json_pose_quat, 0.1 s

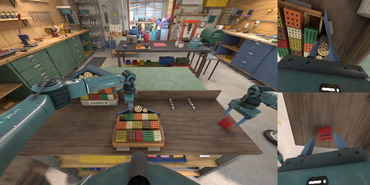R 464 -563 92, 0 0 -100, 94 34 0, 64. L 543 52 121, -1 -1 -100, 100 0 -1, 33. Base. Head 0 40. Camera 114 0 589, 77 0 -64, 0 -100 0
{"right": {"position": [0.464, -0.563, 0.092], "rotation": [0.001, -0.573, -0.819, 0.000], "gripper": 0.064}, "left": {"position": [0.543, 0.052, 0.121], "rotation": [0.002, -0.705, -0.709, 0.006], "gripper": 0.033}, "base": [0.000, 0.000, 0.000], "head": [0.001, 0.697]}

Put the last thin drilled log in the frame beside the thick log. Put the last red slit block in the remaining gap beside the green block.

{"right": {"position": [0.464, -0.562, 0.092]}, "left": {"position": [0.544, 0.052, 0.115], "rotation": [0.001, -0.705, -0.709, 0.005], "gripper": 0.000}}
